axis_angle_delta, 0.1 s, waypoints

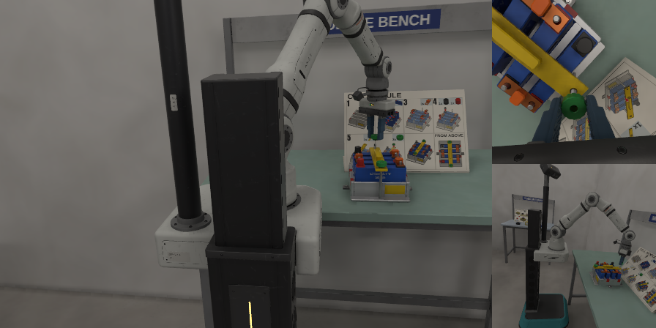R 557 -299 151, 0 0 -100, 69 72 0, 29. Base. Camera -898 -154 532, 93 20 -31, 19 -98 -6

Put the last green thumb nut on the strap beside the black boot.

position: 0.0 0.0 -0.6; gripper: 0.1
base: 0.0 0.0 -0.1
